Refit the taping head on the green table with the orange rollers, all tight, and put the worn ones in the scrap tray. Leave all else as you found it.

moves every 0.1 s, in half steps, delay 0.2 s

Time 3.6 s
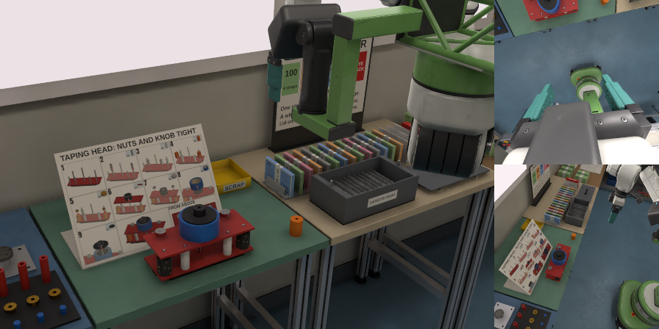C526 R522599530500600500585500552094e599559554

B524495500
B527494500
B530493500
B533493500
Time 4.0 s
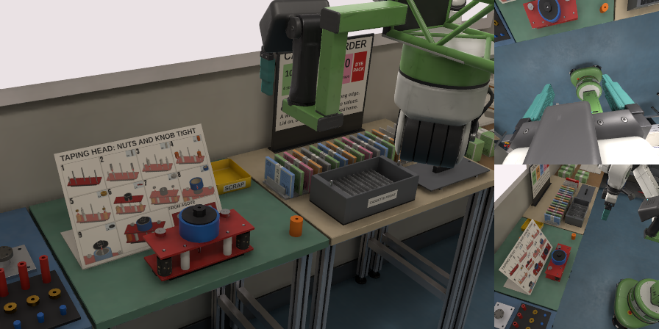C526 R519599540500600500585500552094e595559564

B535492500
B536492500
B538491500
B539491500
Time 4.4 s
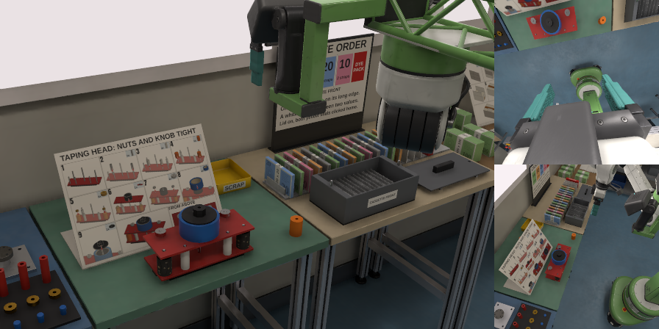C526 R514599555500600500585500552094e590559579

B540491500
B540491500
B540491500
B540491500
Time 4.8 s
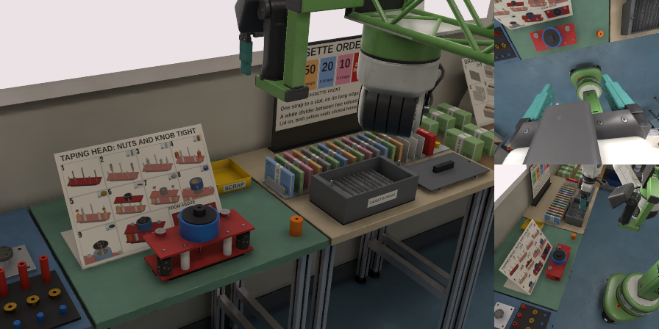C526 R508599572500600500585500552094e585559596

B539492500
B537492500
B535492500
B534492500
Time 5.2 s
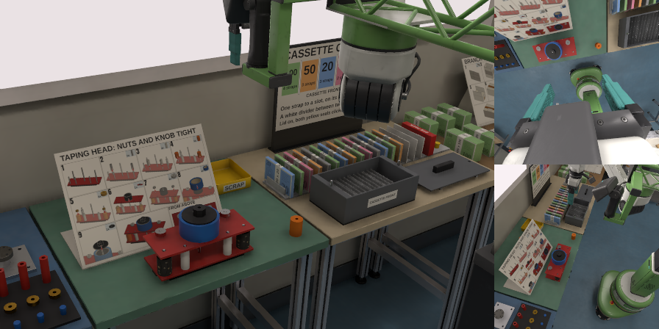C526 R502599588500600500585500552094e579559612

B532493500
B529494500
B526494500
B523495500
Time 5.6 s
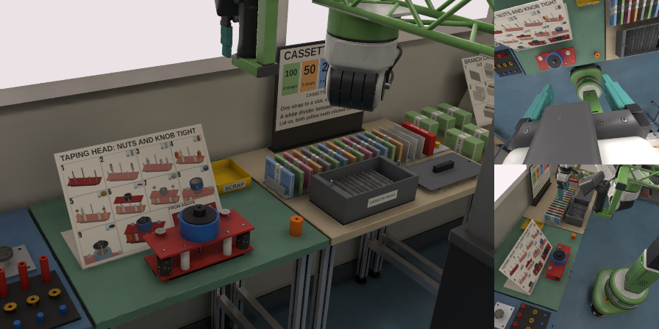C526 R497599602500600500585500552094e574559626

B520496500
B517496500
B513497500
B509498500
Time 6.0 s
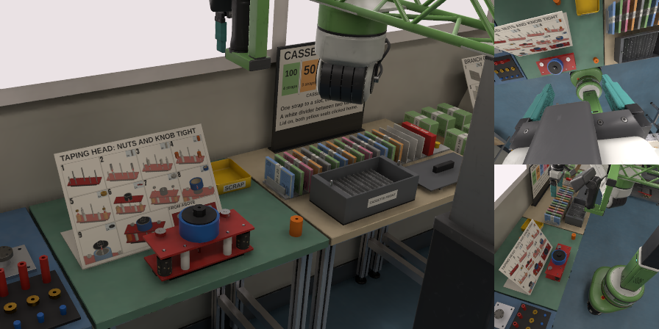C526 R494599610500600500585500552094e571559635

B505499500
hold
hold
hold
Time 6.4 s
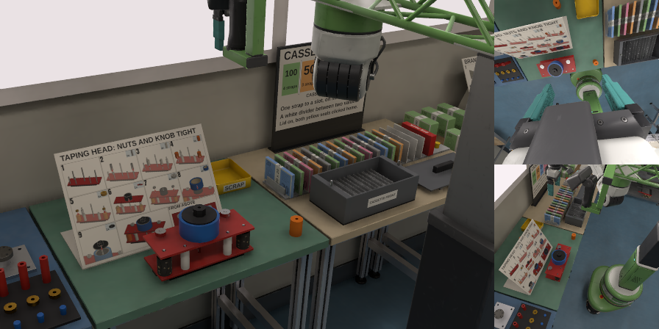C526 R493599613500600500585500552094e570559637

hold
E504506
E517526
E537557
E555583
E562594
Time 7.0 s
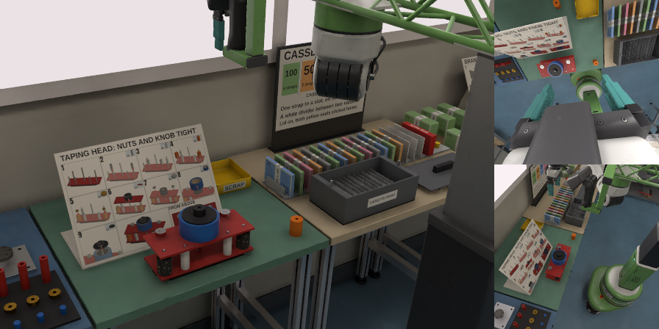C526 R493599613500600500585500552094e570559637

E555583
E536554
hold
hold
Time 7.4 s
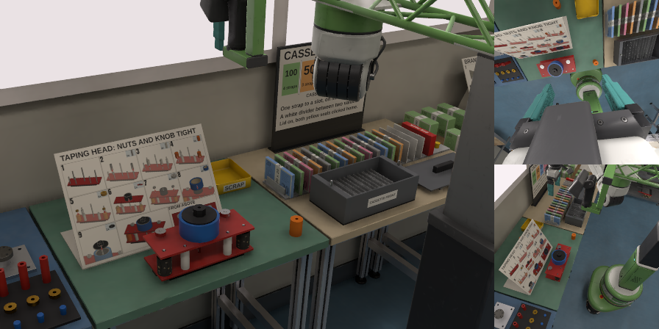C526 R493599613500600500585500552094e570559637

hold
hold
hold
hold
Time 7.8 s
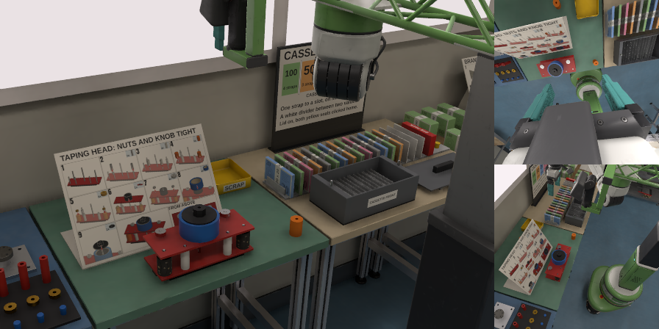C526 R493599613500600500585500552094e570559637

R499506494500510500460
R495518489500524500460
R491534479500548500460
R489548470500568500460e486498502
R487558464500582500467e478504507
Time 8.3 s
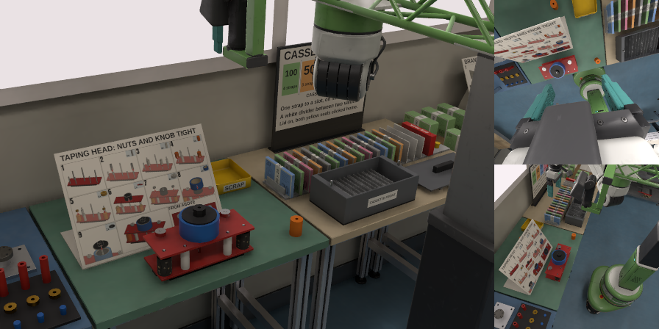C526 R492603611500600500593500536083e570558637

R485564460499590502500e472502505
R483566458500594500500e465510512
R483566458500596500500e460504508
R482564460499594502500e460490501
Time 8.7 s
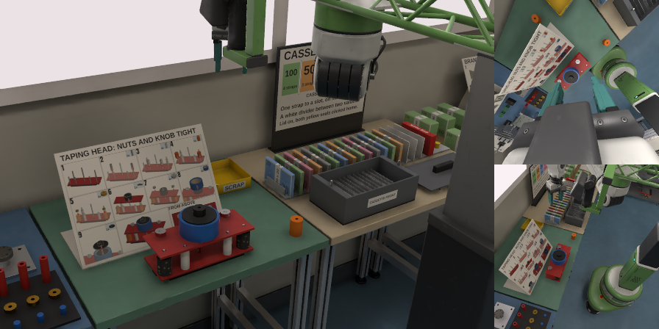C526 R489616603500600500597500474050e564559638

R485562460499592502500e457496502
R485562460500592500500e449516510
R485564460500592500500e443516508
R483564458500592503500e440498499
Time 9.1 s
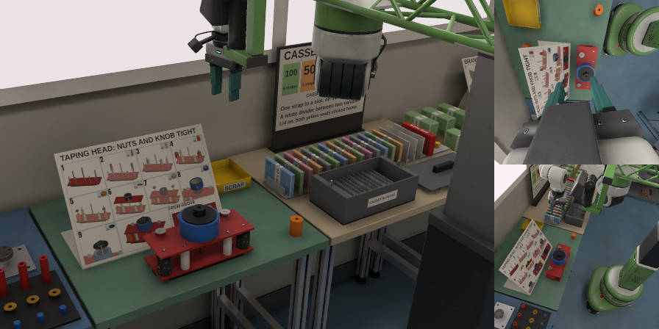C526 R486630594500600500560500420050e554559639

R483564458500594503500
R483566458500596500500
R483566458500596500500
R485564460500594500500e427538502
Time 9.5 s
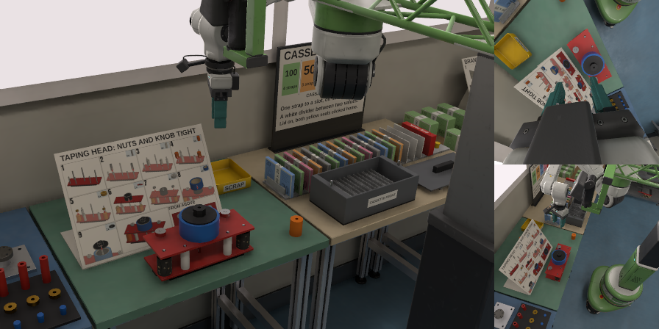C526 R482644586500600500496500400050e539559639

R485562460499592502500e432556506
R483564461499594502500e429550496
R483566458500594500500e425540491
R485568460500592500500
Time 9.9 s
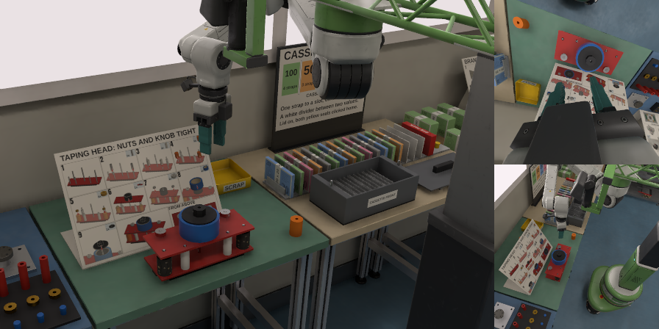C526 R479658577500600500435500424050e524567638

R485570462500588500500
R489568470500570500500
R491564481500544500500
R496550492500522500500
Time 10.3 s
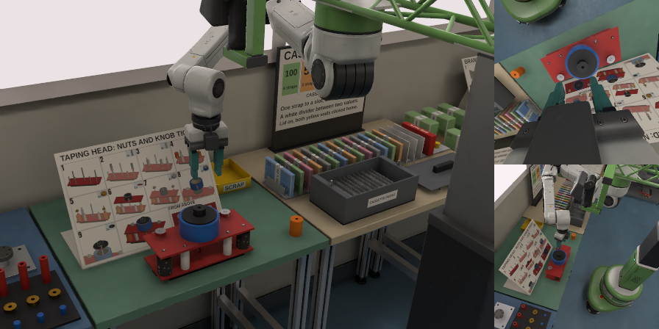C526 R476673570500600500403500475050e510578636

R500536497
R501522498
R501514498
R500506500
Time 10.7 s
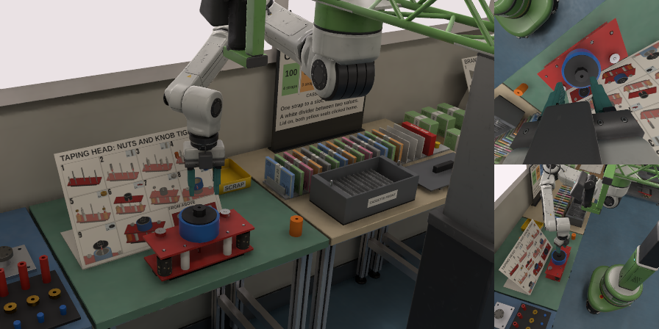C526 R475681569500600500401500484050e506585635

hold
hold
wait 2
R492506501
R482518504
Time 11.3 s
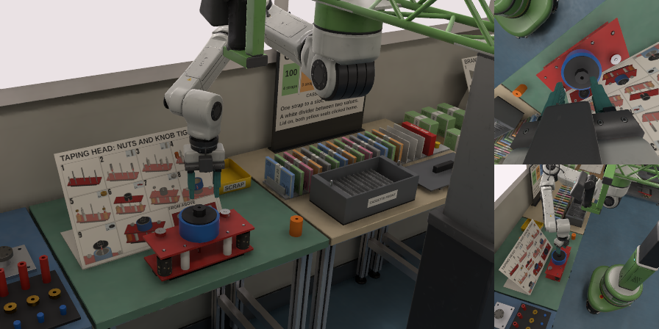C526 R475682569500600500401500484050e506586635

R485540504
R492558501
R497552500
R500534500502500501460
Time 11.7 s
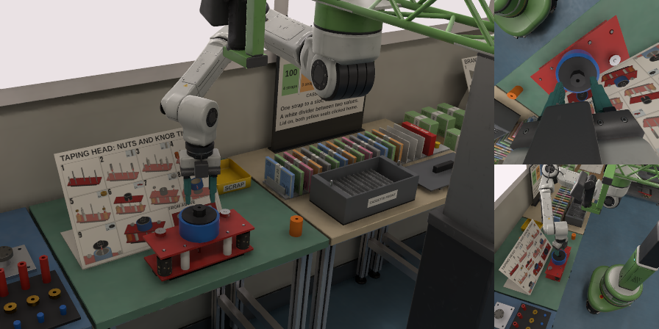C526 R472690569500600500401500484050e504592634

R500518500502500501460
R500510500500500500460
hold
R500500500
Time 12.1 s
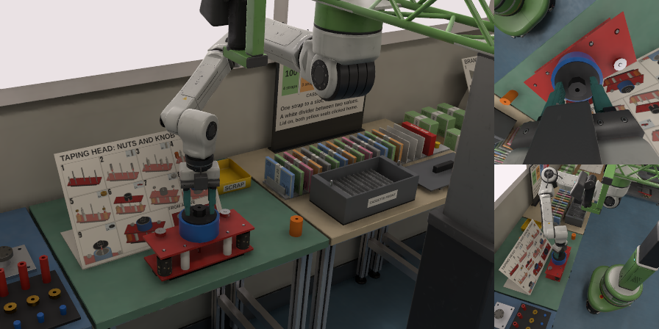C526 R472695569500600500401500484050e503596634

R500500500500500500460
hold
hold
hold
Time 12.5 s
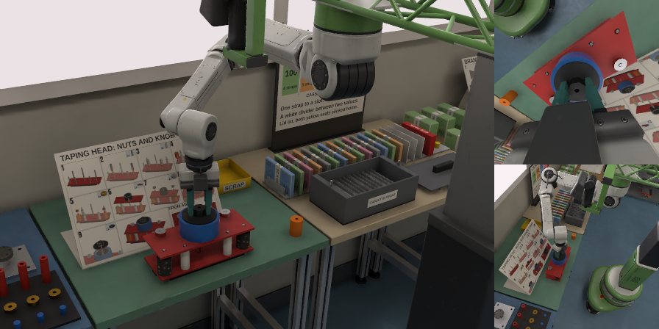C526 R472695569500600500401500484032e503596634

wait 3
R500500500500452500500
R500500500500402500500e479464488
R500500500500380500500
R500500500500380500500
R500500500500380500500
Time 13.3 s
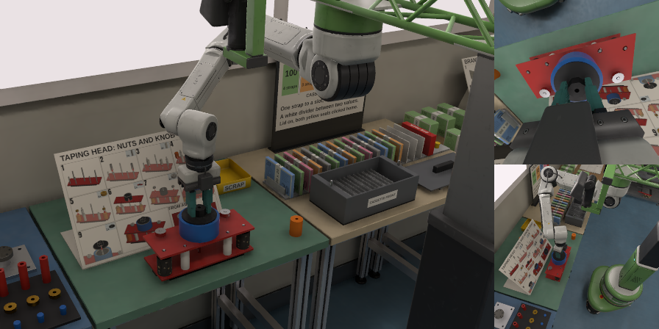C526 R472695569500600500424500435032e500590632

R500500500500380500500e477466481
R500500500500380500500
R500500500500378500500
R500500500500378500500
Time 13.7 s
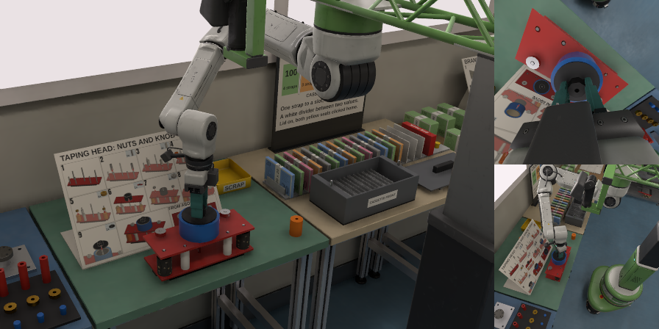C526 R472695569500600500501500400032e496584628

R501500498500380500500e481472482
R501500498499380502500
R501500498500380500500
R501500498500382500500e482476480
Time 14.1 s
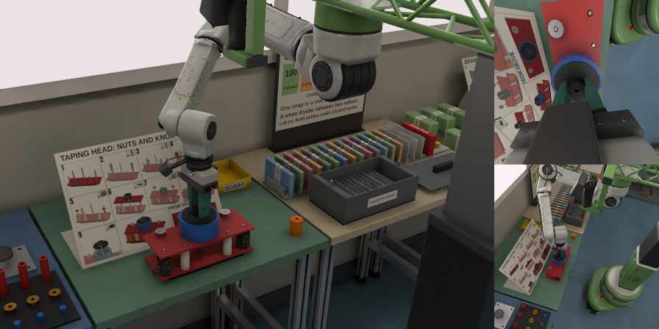C526 R472695569500600500577500436032e492578625

R501500498500382500500e495494494
R501500498500382500500
R501500498500382500500
R501500498500382500500e504506505
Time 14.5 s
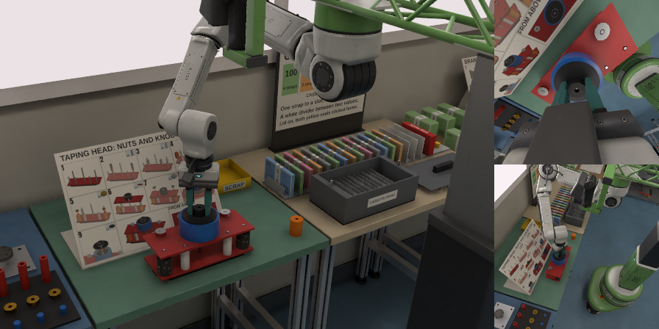C526 R472695569500600500599500516032e490576623

R501500498500382500500
R501500498500384500500e498502499
R501500498500386500500e504508505
R501500498500384500500
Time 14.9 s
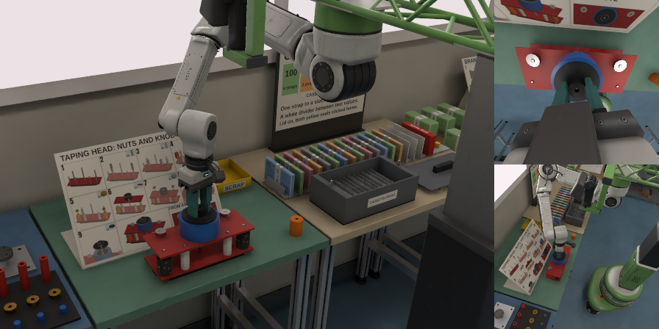C526 R472695569500600500553500585032e490576622

R501500498500380500500
R501500498500380500500e504506505
R501500498500384500510
R501500498500414500500
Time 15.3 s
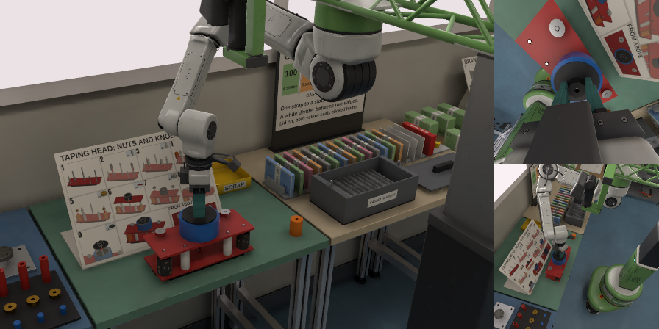C526 R472695569500600500471500596032e490576622

R501500498500458500500
hold
hold
hold
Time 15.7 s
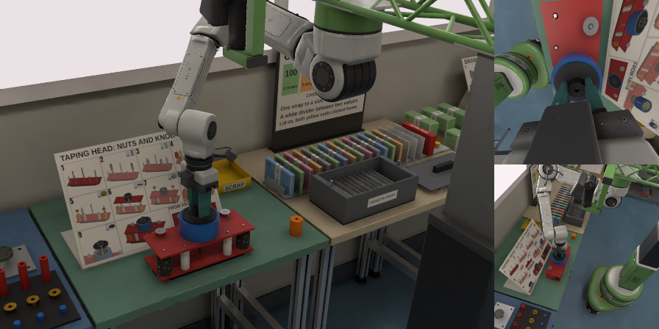C526 R472695569500600500436500577041e490575622

hold
hold
R502500501500548500500e527534531
R500500503500594500500
R500500503500616500500
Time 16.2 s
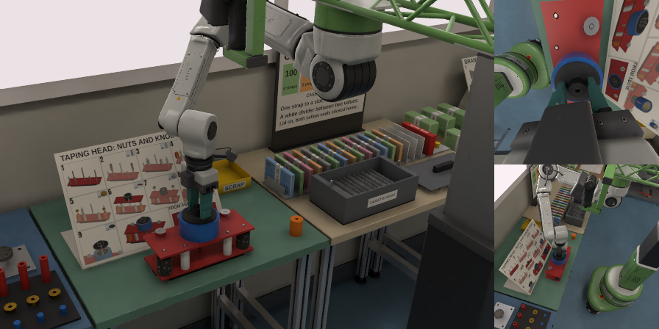C526 R472695569500600500446500584042e492578624

R498498499500616500500
R500500500500616500500
R500500500500616500500
R500500500500618500500
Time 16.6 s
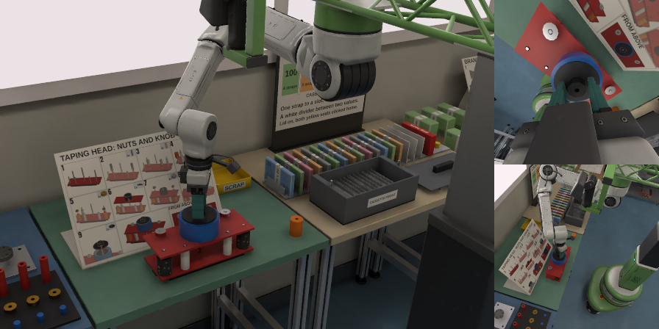C526 R472695569500600500527500596042e497585629

R500498500500618500500
R500500500500618500500
R500500500500616500500
R500500500500616500500
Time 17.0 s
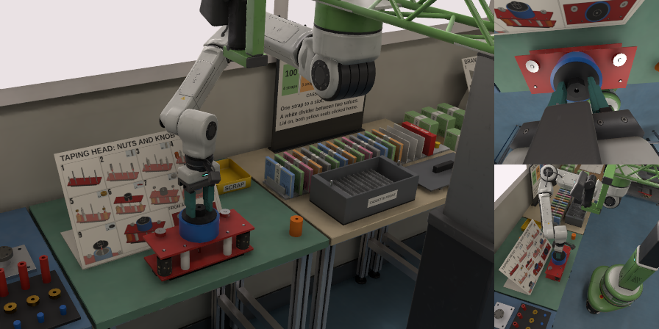C526 R472695570500600500590500543042e501591632

R500498500502618501500
R500500500502618501500
R501500498500616500500
R500500500500616500500
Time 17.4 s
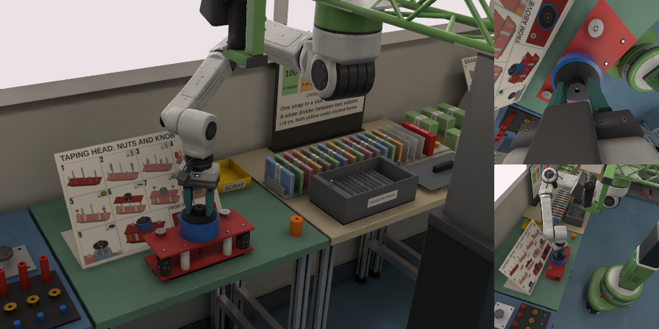C526 R472695570500600500592500461042e505599635

R500500500500618500500
R500500500500618500500
R500498500500616500500
R500500500500616500500
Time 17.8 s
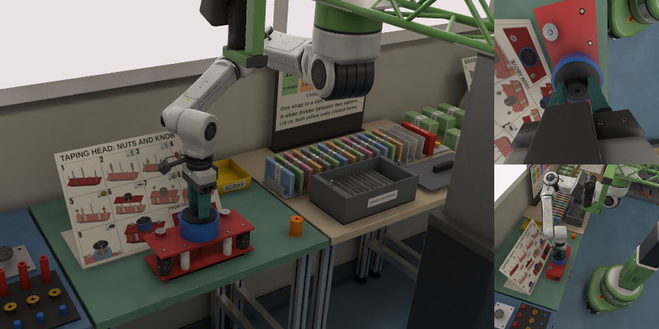C526 R472695570500600500532500405042e511607637

R500500500500616500500
R501500498500618500500e528556498
R501500498502618501500
R500500500502616501500
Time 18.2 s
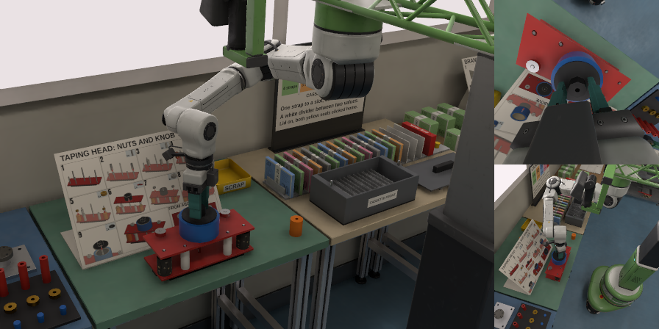C526 R472695570500600499451500413042e516618637

R500498500500616500500
R500500500500616500500
R500500500500610500460
R500500500500570500460
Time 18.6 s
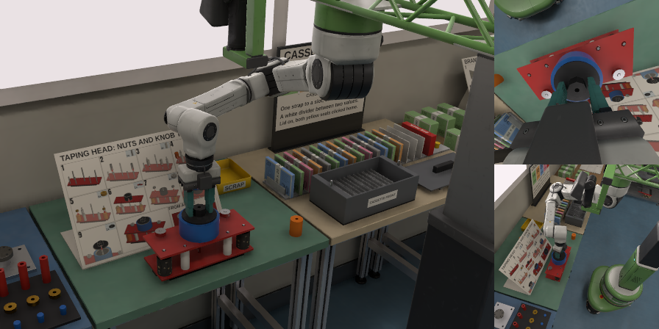C526 R472695570500600500402500479042e522629635

R500500500500528500460
hold
R498498499500500500466
hold
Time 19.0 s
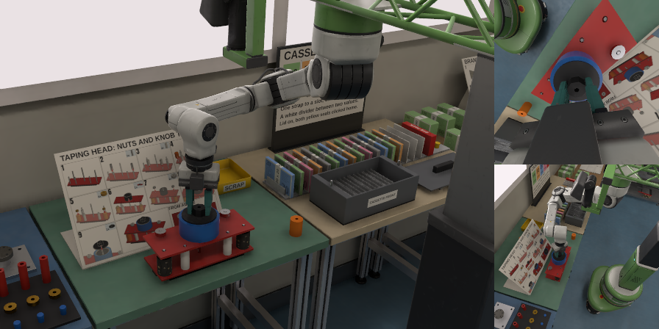C526 R472695570500600500401500511033e524634634

R498498499500492500500
R498498499500452500500
R498498499500408500500
R500498497500386500500
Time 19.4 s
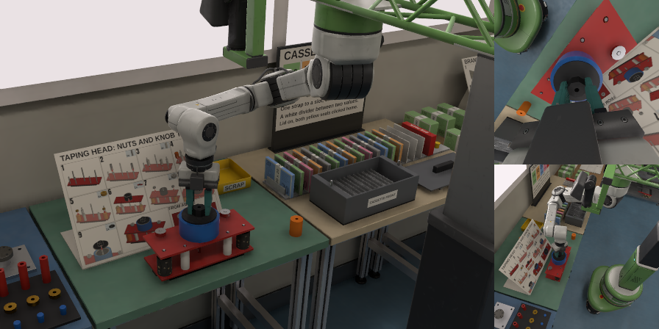C526 R472695570500600500400500498032e523632634

R501498498500382500500
R501498498500382500500
R501498498500384500500
R501498498500384500500
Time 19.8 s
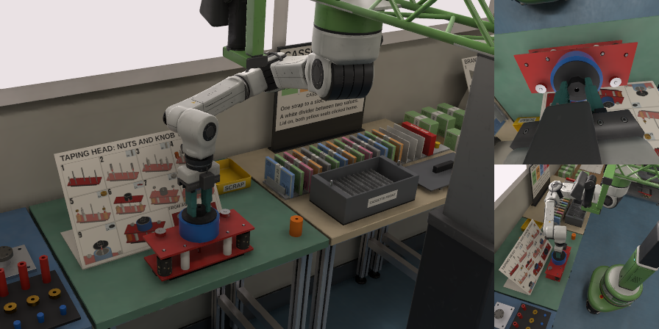C526 R472695570500600500434500425032e517620637

R501498498502382501500
R503498500502382501500
R502498501500382500500
R502498501500382500500
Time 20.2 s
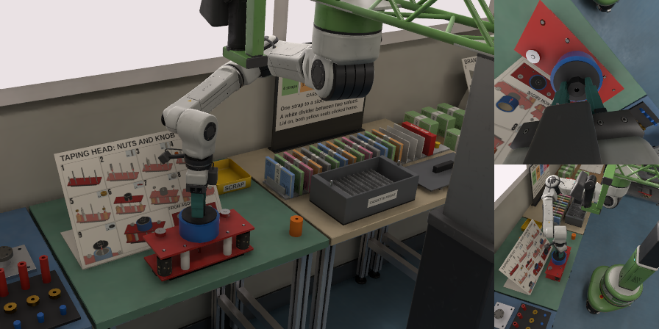C526 R472695569500600500513500401032e512610637

R502498501502384501500
R502498501502384501500
R502498501502384501500
R500498503502382501500
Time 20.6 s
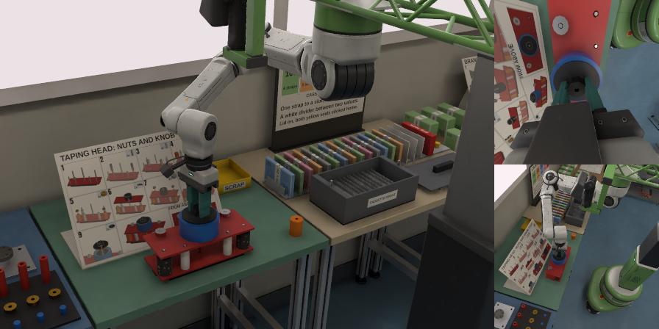C526 R472695569500600499583500444032e506601635

R500498503502382501500
R500498503502382501500
R500498503502384501500
R500500503502384501500
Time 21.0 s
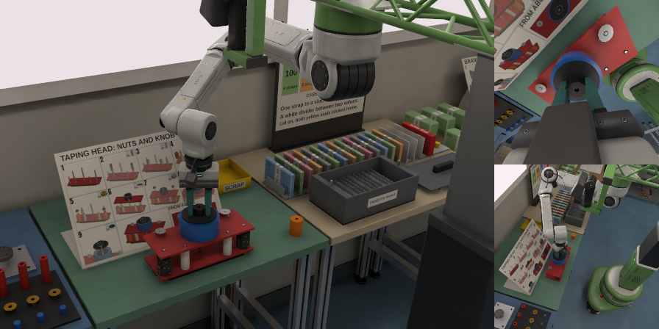C526 R472695569500600500597500525032e502593633

R498500503500384503500
R498500503500382503500
R498500503500382503500
R499500502500382503500
